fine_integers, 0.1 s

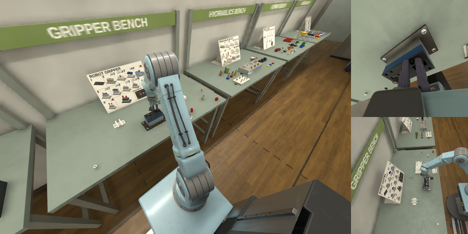R 572 -127 96, -1 0 -100, -41 -91 0, 12. Base. Camera 3 135 665, 54 -42 -73, -62 -78 0
57165,-12670,9650,-30690,6655,117,1158,0,0,0

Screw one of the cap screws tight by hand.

56980,-12603,9709,-31362,-406,-20,2160,1,1,-1
